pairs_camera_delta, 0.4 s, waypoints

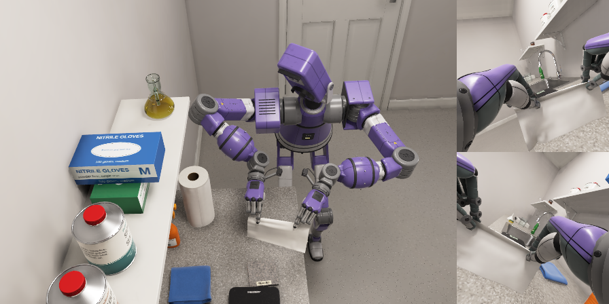R 104 240 1506, 1 100 7, -23 7 -97, 0, tips 15 38 126, 17 52 126, 6 45 63, -10 43 56. L 238 252 1477, -47 86 18, 23 -7 97, 0, tips 16 -38 126, 16 -52 126, 7 -44 67, -10 -41 59. Camera 1342, -7 -73 -68

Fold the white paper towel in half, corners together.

R: position x=+14 y=+18 z=-20 rotation rx=-17.7 ry=-5.4 rz=-2.1 thumb thumb_x=+1 thumb_y=+16 thumb_z=-5 index index_x=+2 index_y=-13 index_z=-5 middle middle_x=+0 middle_y=+0 middle_z=+0 ring ring_x=+0 ring_y=+0 ring_z=+0 | L: position x=+18 y=+8 z=-9 rotation rx=-17.7 ry=-5.9 rz=-2.5 thumb thumb_x=+0 thumb_y=-17 thumb_z=-5 index index_x=+3 index_y=+15 index_z=-5 middle middle_x=+0 middle_y=-1 middle_z=-3 ring ring_x=+0 ring_y=-2 ring_z=-3
